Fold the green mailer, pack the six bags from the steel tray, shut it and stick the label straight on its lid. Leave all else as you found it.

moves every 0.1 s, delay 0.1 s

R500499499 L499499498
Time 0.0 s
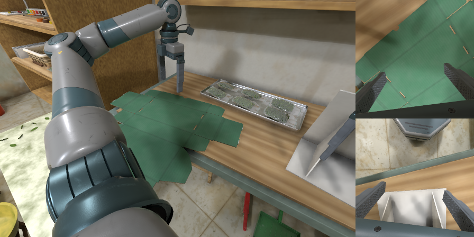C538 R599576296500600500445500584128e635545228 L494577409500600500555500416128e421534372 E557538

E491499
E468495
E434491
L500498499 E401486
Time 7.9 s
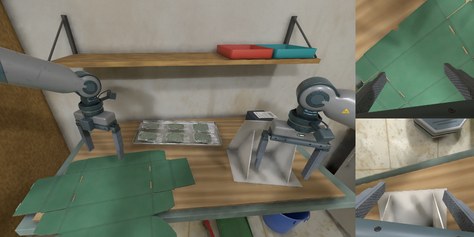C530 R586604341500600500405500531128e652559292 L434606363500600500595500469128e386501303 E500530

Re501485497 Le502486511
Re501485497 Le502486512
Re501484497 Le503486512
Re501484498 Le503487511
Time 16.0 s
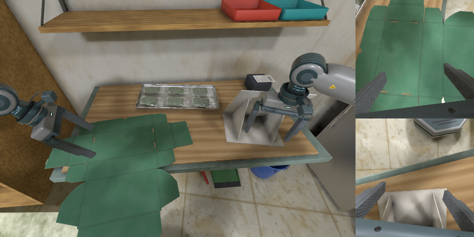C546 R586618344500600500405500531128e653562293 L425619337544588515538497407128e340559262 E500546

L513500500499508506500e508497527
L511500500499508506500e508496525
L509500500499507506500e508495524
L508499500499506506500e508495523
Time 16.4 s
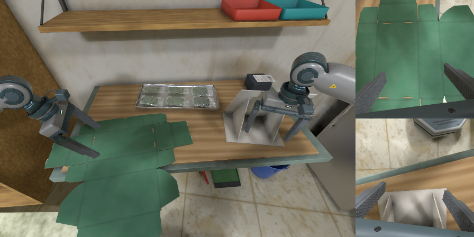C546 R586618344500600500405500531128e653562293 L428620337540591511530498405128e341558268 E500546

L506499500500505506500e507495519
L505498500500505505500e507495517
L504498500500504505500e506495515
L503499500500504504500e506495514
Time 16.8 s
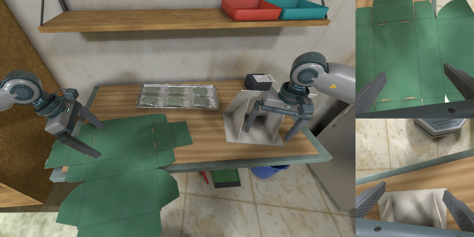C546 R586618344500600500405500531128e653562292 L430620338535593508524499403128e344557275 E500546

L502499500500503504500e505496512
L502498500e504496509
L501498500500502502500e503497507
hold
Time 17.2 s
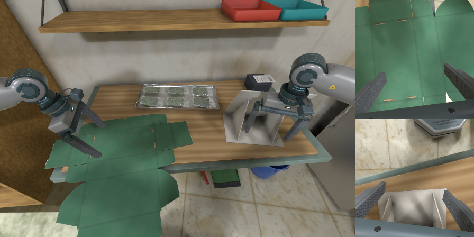C546 R586618344500600500405500531128e653562292 L431620338531595507521500402128e345555278 E500546

hold
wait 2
L501499499
R497499498500501500497
R490498496500502500500
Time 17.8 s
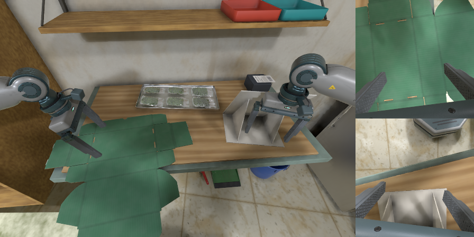C546 R586619344500600500405500531125e653562292 L431620338531595506520500402128e346555279 E500546

R479498493500505500493
R467497489500508500500
R459498487500510500492
R454498485500511500500
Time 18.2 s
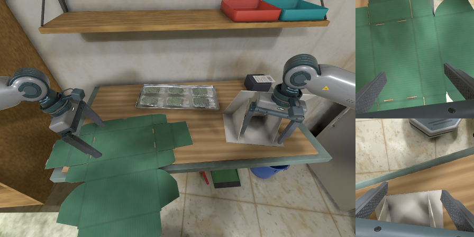C546 R579618341500600500407500537110e651563296 L431620338530595506520500402128e345555279 E500546

R452498484500512500493
R451498483500512500500
R450498483500512501493
R451499485500512501500
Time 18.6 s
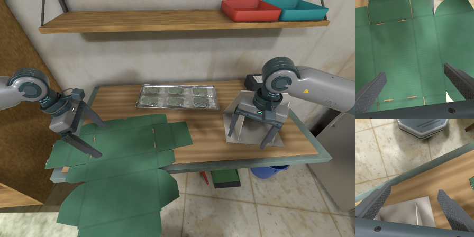C546 R561618336501600500414500551096e640565309 L431620338530595506520500402128e346555279 E500546

R451499487500513501491
R452500489500516501500e462497533
R454500492499519501491e464488531 L500500500
R458500495499522501500e467488527 L499501504500500501500
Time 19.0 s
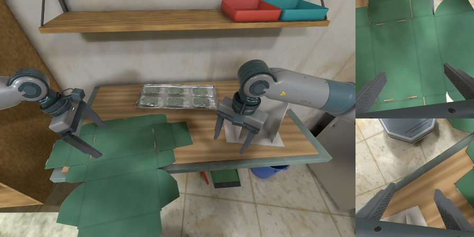C546 R545618332500600500424500565078e627565320 L431619338530595506520500402128e346555279 E500546

R463500498498523501492 L497503509499500502500
R467501501498523502500 L496504516499500504500
R470502504498523502492 L496506521498500505500
R472502505498523502500 L496507524498500505500
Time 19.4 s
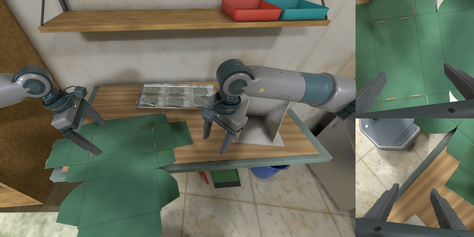C546 R534618332499600498442501581062e619563326 L430620342528596505520499402128e347555281 E500546

R473502505498524502492 L495508524498500506500e513499524
R473502505499524502500 L495508524498500506500e514499524
R473502505499524502492 L494507524499500506500e515499524
R473503505499523502500 L494507525499500505500e515500523
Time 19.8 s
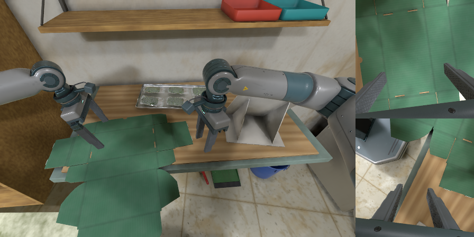C546 R523619334496600496469502595046e609565331 L428624351521598502520498402128e352556291 E500546

R473503505498523502492 L494507525499500505500
R473502506498523502500 L494506526498500506500
R472501506498523502492 L493506525498500506500
R472502506499523502500 L494506525499500506500
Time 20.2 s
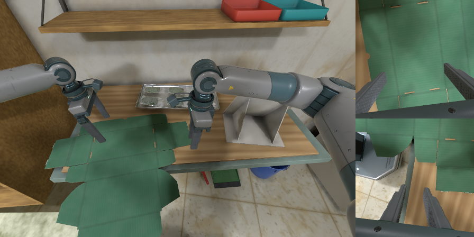C546 R514620336493600495496504600030e602567334 L425627360516599499520496402128e357555298 E500546

R472502506499523502492 L494507525499500506500
R473502506499524502500 L494507525499500506500
R473501506499524502492 L494507525499500506500
R473502506498524501500 L495507524499501505500
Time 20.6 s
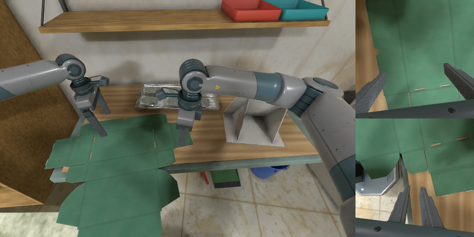C546 R505621338491599496520506598014e596568336 L423629368510599498520496402128e361556303 E500546

R471502506498523501495 L495507523499500505500
R471503507498523502500 L495510522498500505500
R471504508498523502492 L495513520499500505500e520502520
R471505509498523502500e477506504 L496518516499500504500
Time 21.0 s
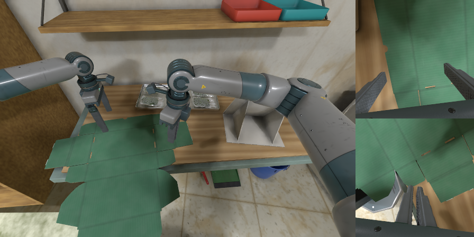C546 R496622341489599496545509589000e588570338 L421632376505600495520495402128e367557309 E500546

R470508510498523502500 L497521512500500503500
R467510511497523502500 L498524507
R465514512497523503500 L499525502
R463517514496523503500 L500522499
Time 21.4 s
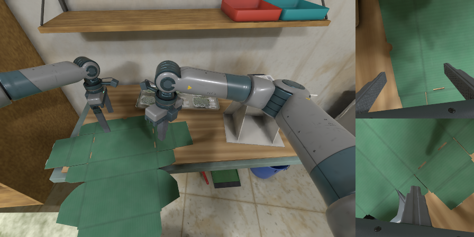C546 R483626345485599496570513571000e577573339 L420641380502600494520494402128e372559314 E500546

R462518515496523503500 L501515499
R462519516495523503500 L501508498
R461518516496523504500
R461519516496523504500
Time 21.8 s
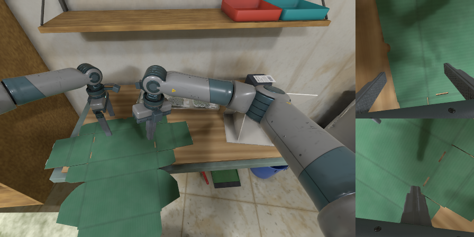C546 R470632350481598494585520549000e566578339 L420645379501600495520495402128e372561313 E500546

R461520516496523504500 L501499499
R463524515496522503500
R469528513496519503500
R480529508498512502500
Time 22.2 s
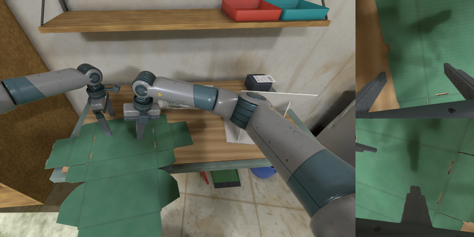C546 R459639355477597494593524527000e558582338 L420645380501600495520495402128e372561313 E500546

R490525504
R497515501501502501500
hold
R502501499
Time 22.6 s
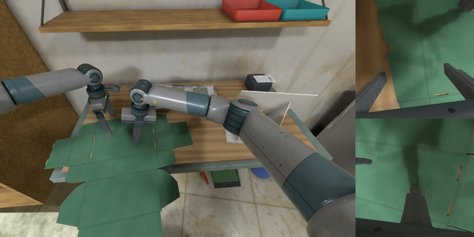C546 R455647357475597495595526519000e553587336 L420646379501600495520495402128e372561313 E500546

hold
L501499499
R501499499
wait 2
R501498498 L502497498
hold
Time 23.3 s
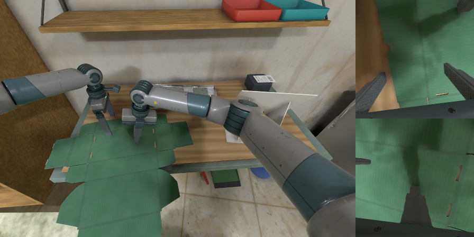C546 R455647357475597495595526519000e554587335 L420646380502600495520495402128e372562314 E500546

hold
hold
L501499499
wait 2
R501500499 L501500499
R502502498 L501501499
R502504498 L501502499
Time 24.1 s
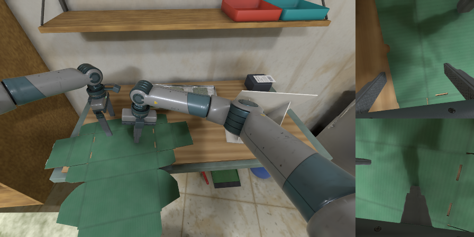C546 R455647357475597495595526519000e554587336 L420645379502600495520495402128e372561314 E500546

R502505498 L501502499
R501505499 L501502499
R501505499 L501502499
R501505499 L501503499
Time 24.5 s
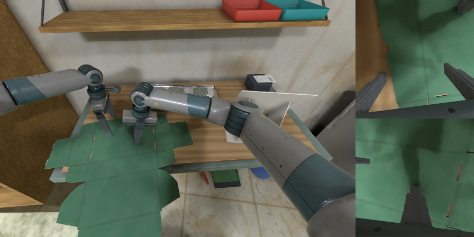C546 R456649357475597495595526519000e554588335 L420646379502600495520495402128e373562314 E500546

R501505498 L501503500
R501506498 L501503500
hold
hold
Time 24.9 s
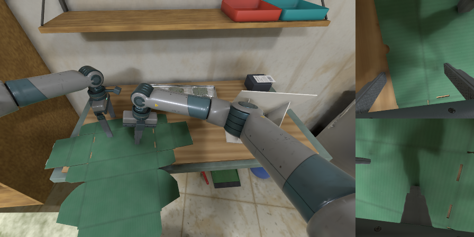C546 R455650357475597495595526519000e554589335 L420648380502600495520495402128e373563314 E500546

hold
L501500499
L501502499
L501504499
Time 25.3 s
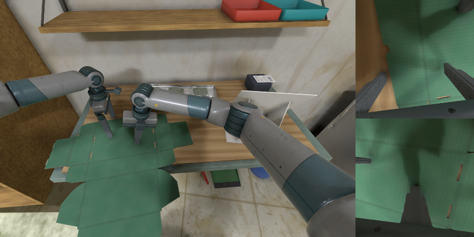C546 R455650357475597495595526519000e554589335 L420648380502600495520495402128e373563314 E500546

L500504499
L500504498
L500504498
L501503497
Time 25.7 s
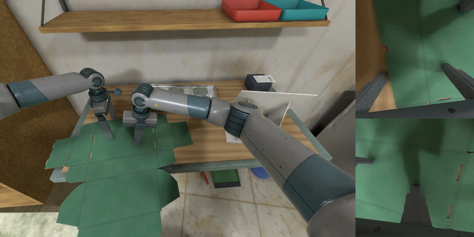C546 R455650357475597495595526519000e554589335 L420650380501600495520495402128e373564314 E500546

L501502496
L501502494
L501502493
L502501492498500500500
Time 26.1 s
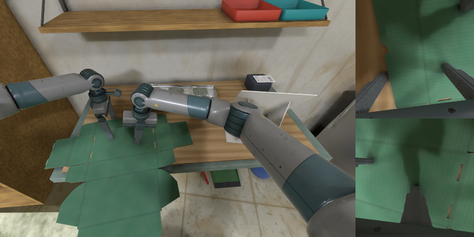C546 R455650357475597495595526519000e554589335 L420650379501600497520496402128e372564314 E500546

L502501493
L502501494
hold
L501500496
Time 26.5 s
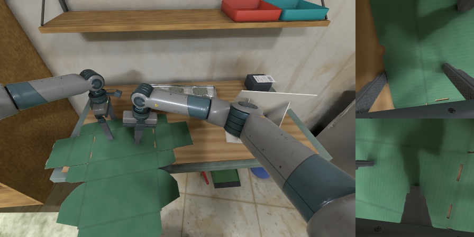C546 R455650357475597495595526519000e554589335 L421650378501600496520496402128e372564313 E500546

L501498496
L501497496
L501495497
L502493497
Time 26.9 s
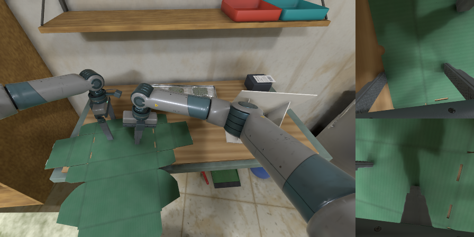C546 R455650357475597495595526519000e554589335 L421650378501600496520495402128e372564313 E500546

L502491497
L502490497
L502489496
L501488496
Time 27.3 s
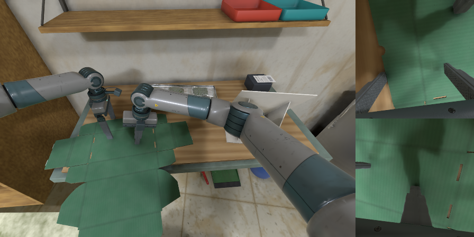C546 R455650357475597495595526519000e554589335 L421647377501600495520495402128e371563313 E500546

L501488496
L501487495
L502486494
L502486494
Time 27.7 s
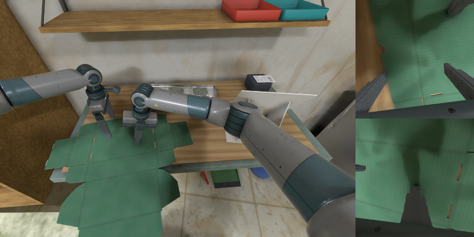C546 R455650357475597495595526519000e554589335 L421643376501600495520495402128e370561312 E500546

L503486493
L503487493
L503487492
L502488491
